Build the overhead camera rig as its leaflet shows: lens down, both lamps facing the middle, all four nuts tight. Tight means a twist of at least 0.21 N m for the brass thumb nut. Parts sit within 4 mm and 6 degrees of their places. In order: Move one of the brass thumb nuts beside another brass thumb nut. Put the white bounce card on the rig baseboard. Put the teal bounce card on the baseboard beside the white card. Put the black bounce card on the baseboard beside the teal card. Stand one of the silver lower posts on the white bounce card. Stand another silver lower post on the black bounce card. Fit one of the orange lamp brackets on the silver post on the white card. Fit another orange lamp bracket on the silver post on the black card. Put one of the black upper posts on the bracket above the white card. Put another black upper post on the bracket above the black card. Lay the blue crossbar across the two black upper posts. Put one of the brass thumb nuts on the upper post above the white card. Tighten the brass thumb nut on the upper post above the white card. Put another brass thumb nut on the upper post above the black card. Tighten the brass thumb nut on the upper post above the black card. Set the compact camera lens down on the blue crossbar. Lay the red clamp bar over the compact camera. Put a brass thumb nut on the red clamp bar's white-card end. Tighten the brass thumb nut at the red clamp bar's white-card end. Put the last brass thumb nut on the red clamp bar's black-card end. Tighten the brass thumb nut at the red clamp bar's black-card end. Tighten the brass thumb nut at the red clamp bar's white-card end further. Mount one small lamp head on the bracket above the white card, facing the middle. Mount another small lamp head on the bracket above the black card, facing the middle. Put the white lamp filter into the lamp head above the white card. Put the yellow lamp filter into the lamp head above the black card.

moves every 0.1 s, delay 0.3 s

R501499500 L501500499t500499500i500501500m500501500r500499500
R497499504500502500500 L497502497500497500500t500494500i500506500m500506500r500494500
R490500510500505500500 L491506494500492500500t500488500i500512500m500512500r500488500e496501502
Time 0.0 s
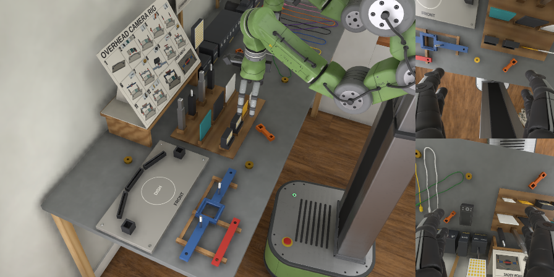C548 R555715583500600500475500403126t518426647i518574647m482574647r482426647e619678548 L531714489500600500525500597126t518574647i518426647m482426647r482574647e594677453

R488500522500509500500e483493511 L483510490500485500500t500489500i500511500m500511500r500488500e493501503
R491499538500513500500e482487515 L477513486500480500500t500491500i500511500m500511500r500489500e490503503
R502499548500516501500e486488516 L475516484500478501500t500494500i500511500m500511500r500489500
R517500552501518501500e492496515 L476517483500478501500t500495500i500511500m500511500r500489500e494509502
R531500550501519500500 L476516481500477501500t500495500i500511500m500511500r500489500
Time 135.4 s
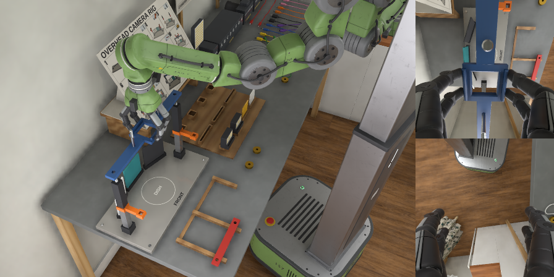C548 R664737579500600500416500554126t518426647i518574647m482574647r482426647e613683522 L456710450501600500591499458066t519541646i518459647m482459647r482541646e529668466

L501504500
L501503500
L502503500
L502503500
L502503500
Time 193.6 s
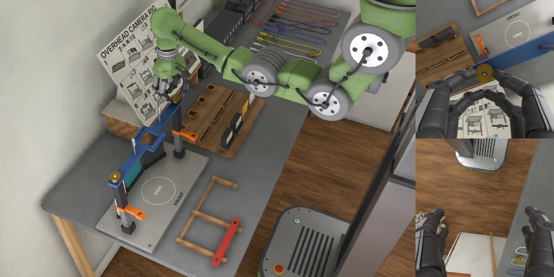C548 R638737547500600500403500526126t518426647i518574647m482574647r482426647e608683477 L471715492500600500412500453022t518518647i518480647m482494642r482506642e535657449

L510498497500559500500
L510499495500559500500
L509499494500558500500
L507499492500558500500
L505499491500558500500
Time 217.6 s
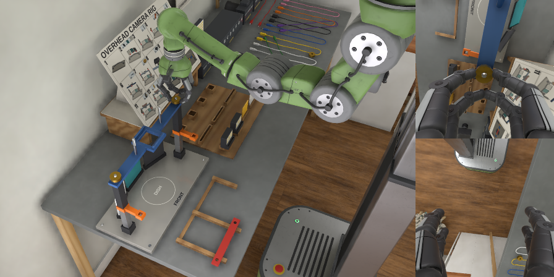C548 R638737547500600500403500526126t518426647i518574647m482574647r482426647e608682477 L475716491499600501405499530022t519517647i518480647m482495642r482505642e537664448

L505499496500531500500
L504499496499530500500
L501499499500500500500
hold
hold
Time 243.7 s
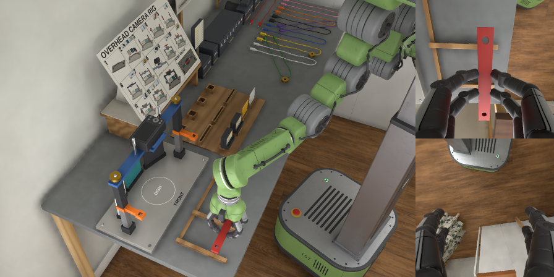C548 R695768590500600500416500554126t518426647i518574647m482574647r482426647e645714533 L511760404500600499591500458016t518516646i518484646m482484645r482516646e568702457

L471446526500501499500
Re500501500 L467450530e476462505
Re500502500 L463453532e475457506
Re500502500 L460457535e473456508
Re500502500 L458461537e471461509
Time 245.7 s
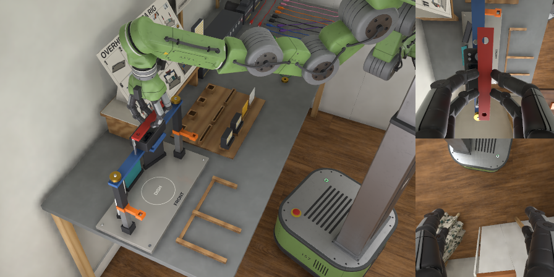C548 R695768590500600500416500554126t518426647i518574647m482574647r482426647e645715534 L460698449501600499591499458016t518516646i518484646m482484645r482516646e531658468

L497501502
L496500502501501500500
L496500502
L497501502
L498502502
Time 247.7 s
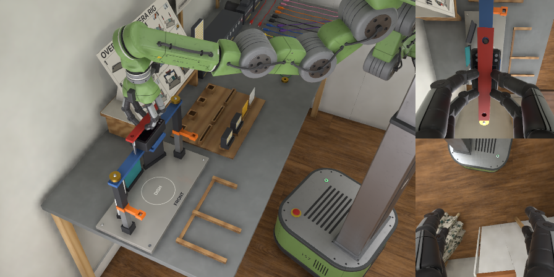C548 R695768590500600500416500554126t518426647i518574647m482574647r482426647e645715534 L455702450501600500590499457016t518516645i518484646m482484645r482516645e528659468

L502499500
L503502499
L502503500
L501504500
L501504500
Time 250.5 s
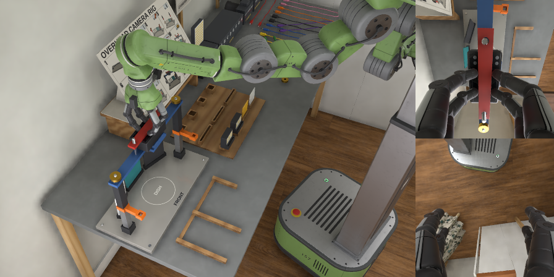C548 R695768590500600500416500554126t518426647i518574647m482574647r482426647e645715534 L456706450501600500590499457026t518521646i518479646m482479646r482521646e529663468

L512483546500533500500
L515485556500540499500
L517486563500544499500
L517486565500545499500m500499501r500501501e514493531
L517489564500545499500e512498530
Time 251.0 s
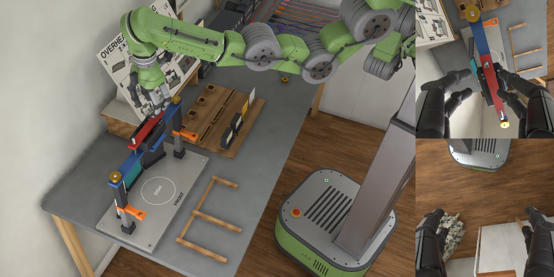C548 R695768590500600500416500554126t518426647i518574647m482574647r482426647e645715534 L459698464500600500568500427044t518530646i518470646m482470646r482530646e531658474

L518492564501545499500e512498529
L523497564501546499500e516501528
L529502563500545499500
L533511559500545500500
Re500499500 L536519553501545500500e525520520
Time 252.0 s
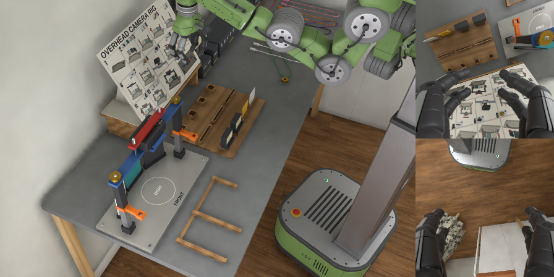C548 R695768591500600500416500554126t518426647i518574647m482574647r482426647e645715533 L485702525499600499423499436046t518531646i518469646m482469647r482531647e552664501

L544540527501545499500
L547538527501544500500
L549537527500544500500
L551536528500544499500
L551535529500544499500
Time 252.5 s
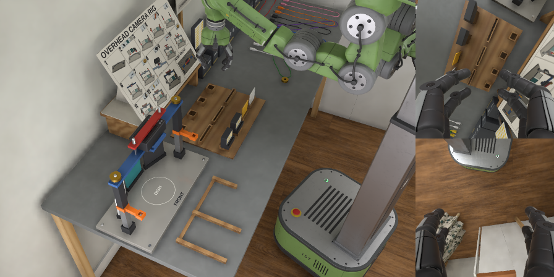C548 R695768591500600500416500554126t518426647i518574647m482574647r482426647e645714533 L506724541499600500401499512046t518531646i518469646m482469647r482531647e568682504

L552534529501544499500
L554532529501544500500
L554529530501544500500
L553528530500544499500
L552527530501544499500
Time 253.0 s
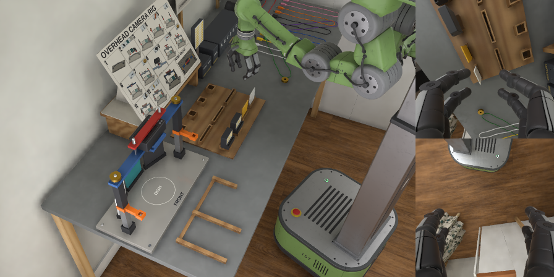C548 R695768591500600500416500554126t518426647i518574647m482574647r482426647e645714533 L535745558499600500446500584046t518531646i518469646m482469647r482531647e586693501

L553528530501544499500
L554528530501544499500
L554526532501544499500
L554525532501544499500
L554524531501544499500
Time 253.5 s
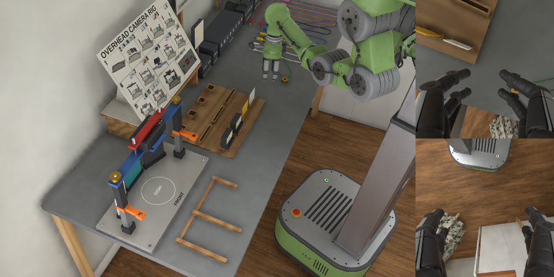C548 R695768591500600500416500554126t518426647i518574647m482574647r482426647e645714533 L563760574500600499524501597046t518531646i518469646m482469647r482531647e592698504

L549522528501540499500
L541518525502534499500
L529512518502522499500
L518507512501511500500
L508503506501504500500
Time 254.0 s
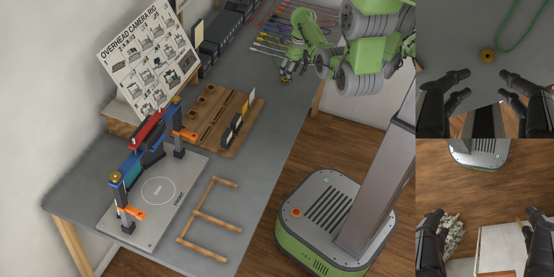C548 R695768591500600500416500554126t518426647i518574647m482574647r482426647e645714533 L588772590500600499584501555046t518531646i518469646m482469647r482531647e597700514

hold
L500499499
hold
hold
hold
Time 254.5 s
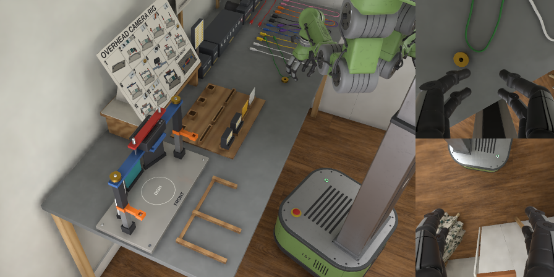C548 R695768591500600500416500554126t518426647i518574647m482574647r482426647e645714533 L593774593500600500589500546046t518531646i518469646m482469647r482531647e598700517

L499500499
L498500498
hold
hold
hold
B503503500
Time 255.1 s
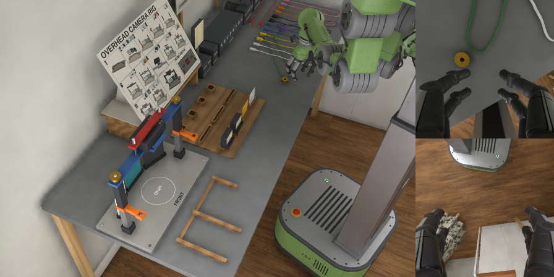C548 R695768591500600500416500554126t518426647i518574647m482574647r482426647e645714533 L593774593500600500589500546046t518531646i518469646m482469647r482531647e598700517

B511511501
B519520501
B521523501
B516517501
hold
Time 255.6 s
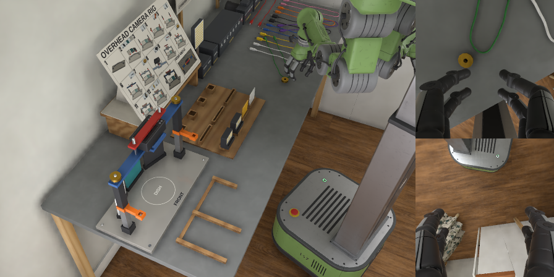C548 R691768590499600500416500554126t518426647i518574647m482574647r482426647e639714533 L588774592499600500589500546046t518531646i518469646m482469647r482531647e592700516

hold
hold
hold
L499500500
hold
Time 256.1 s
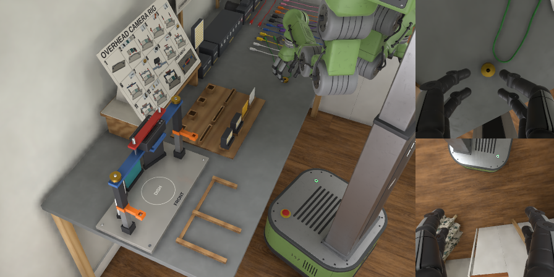C548 R682768590501600500416501554126t518426647i518574647m482574647r482426647e632714533 L580774592501600500589499546046t518531646i518469646m482469647r482531647e586700516

hold
hold
hold
hold
L502504498500498500500
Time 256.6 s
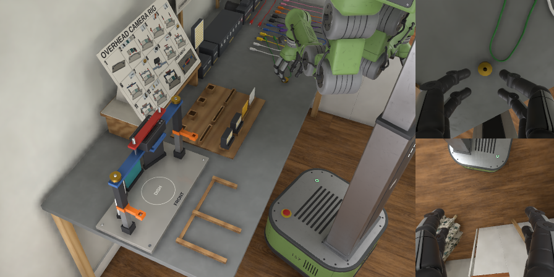C548 R683768590500600500416500554126t518426647i518574647m482574647r482426647e633714532 L581774592501600500589499546046t518531646i518469646m482469647r482531647e586700516

L502510497500497500500
L501515497500497500500
L501517498
L501515498
L501511499
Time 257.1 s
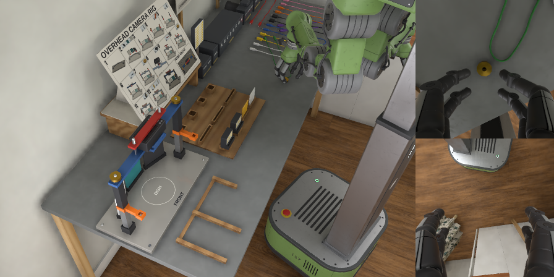C548 R683768590500600500416500554126t518426647i518574647m482574647r482426647e633714533 L582778591500600500587500549046t518531646i518469646m482469647r482531647e586702516

L501506499
hold
hold
Lt500498501i500502501m500503500r500497500
Lt500492501i500508501m500509500r500491500
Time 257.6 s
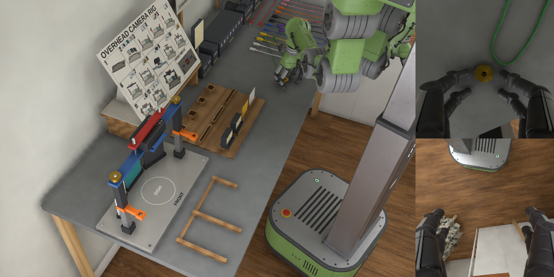C548 R683768590500600500416500554126t518426647i518574647m482574647r482426647e633714533 L582783591500600500587500549046t518531646i518469646m482469647r482531647e586704516

Lt500488500i500512500m500513499r500487499
Lt500487500i500513500m500513500r500487500
Lt500487500i500513500m500513500r500487500
Lt500497498i500505498m500502499r500498499
Lt500493496i500513494m500507496r500493496
Lt500488493i500521490m500512493r500488493
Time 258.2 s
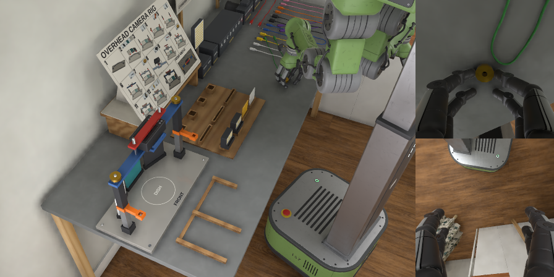C548 R683768590500600500416500554126t518426647i518574647m482574647r482426647e633714533 L582783591500600500587500549027t518521647i518478647m482480647r482520647e586704516

Lt500485494m500513494r500487494
Lt500483494i500521492m500510496r500490496
Lt500488496i500515495m500501500r500499500
Lt500492498i500510498m500496502r500504502
hold
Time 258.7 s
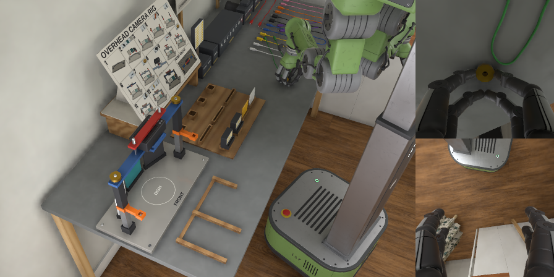C548 R683768590500600500416500554126t518426647i518574647m482574647r482426647e633714533 L582783591500600500587500549024t518520646i518480646m482494642r482506642e586704516

Li500511497
hold
hold
L498491498500496500500
L494483496500490500500
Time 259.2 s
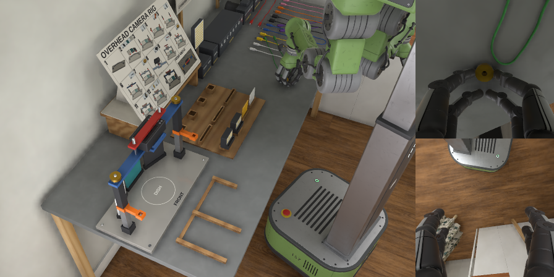C548 R683768590500600500416500554126t518426647i518574647m482574647r482426647e633714533 L582783591500600500587500549025t518520647i518479647m482490643r482510643e586704516

L482476488500478500500i500513496m500501500r500499500
L468473480500466500500t500490497i500515495m500503499r500497499
L458470474500456500500t500489496i500517494m500505498r500495498
L452470471500450500500t500487495i500519493m500506497r500494497
L450471469499448500500t500486494i500520492m500506497r500494497
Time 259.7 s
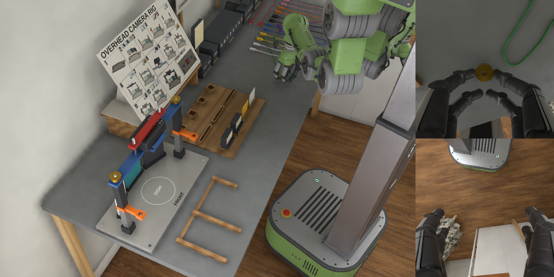C548 R683768590500600500416500554126t518426647i518574647m482574647r482426647e633714533 L575774587501600500569499573025t518520647i518479647m482491643r482509643e585702511

L450471468499447500500t500485494i500522491m500507497r500493497
L449471467499447500500
L449471467498448501500
L449472467498448501500e491491495
L450473467499447500500e490491497
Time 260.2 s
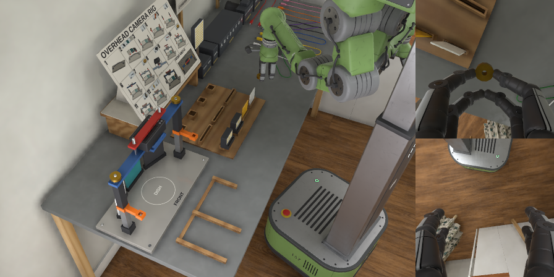C548 R683768590500600500416500554126t518426647i518574647m482574647r482426647e633714533 L552760572501600502493498600023t518519646i518480647m482494642r482506642e582701502

Re500500500 L450473467499447500500e487490500
L451472468499448500500
L451470468499448500500
L451470467498448500500
L449470466498447500500
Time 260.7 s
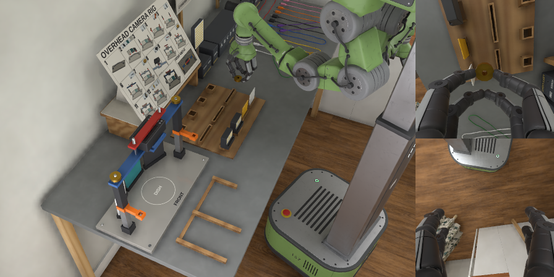C548 R683768590500600500416500554126t518426647i518574647m482574647r482426647e633714533 L524745554500600502411500545023t518519646i518480647m482494642r482506642e576696498

L449471465499447501500
L450472465499448501500
L452473464499448500500
L453472463499448500500
Re500501500 L454471461499448501500e467476495
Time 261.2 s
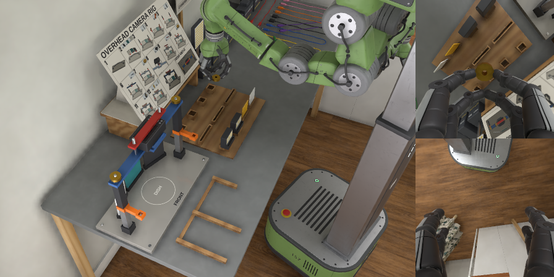C548 R683768590500600500416500554126t518426647i518574647m482574647r482426647e633714533 L501731538500600501407500462023t518519646i518480646m482494642r482506642e565692500

Re500502500 L455470461499448501500e467471493
L456471460500448501500
L458472459500449501500
L460472457499449501500
L463474455499449501500
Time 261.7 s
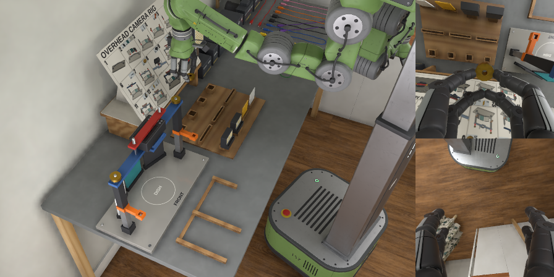C548 R683768590500600500416500554126t518426647i518574647m482574647r482426647e633714533 L476717518501600500476500403023t518519646i518480646m482494642r482506642e547681498

L467475452500448501500
L471477447500448501500
L476479443499449501500
L484482440499449501500
L493484439499449501500
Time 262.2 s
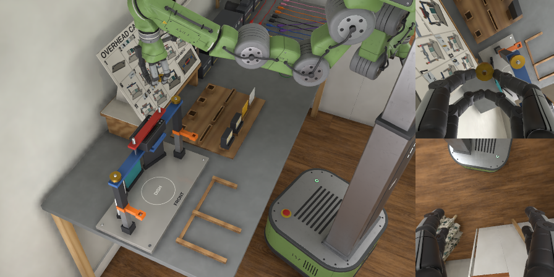C548 R683768590500600500416500554126t518426647i518574647m482574647r482426647e633714533 L454703492501600500572499430023t518519646i518480646m482494642r482506642e526667488

L501489436500448501500
L506492434499448501500
Re500501499 L507494434499449501500e503487469
L505494436499450501500e500487469
L505496443499454501500e498495471
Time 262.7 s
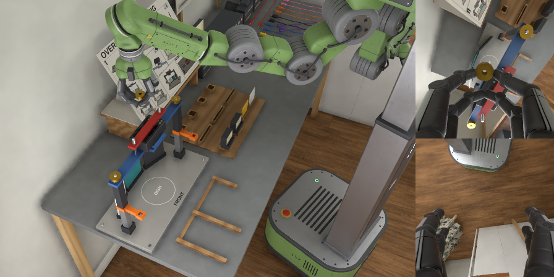C548 R683768590500600500416500554126t518426647i518574647m482574647r482426647e633714533 L450696458501600500599499517023t518518646i518480646m482494642r482506642e521661472

L506499452499462501500e498502475
L506503467499476501500e500504483
L505506482500488501500e502504490
L504505493t500488496i500518494m500503499r500497499
Lt500492497i500512496m500498501r500502501
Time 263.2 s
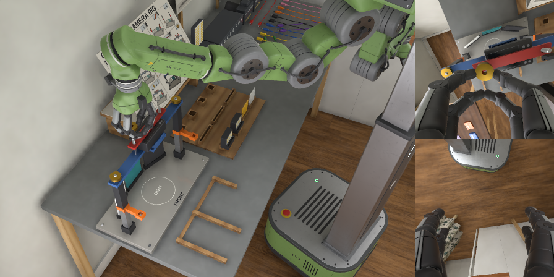C548 R683768590500600500416500554126t518426647i518574647m482574647r482426647e633715533 L453695432501600500565499576023t518518646i518480646m482494642r482506642e521658460

L502498501499500500500t500493498i500510497m500496502r500504502
hold
hold
Lm500499500r500501500
hold
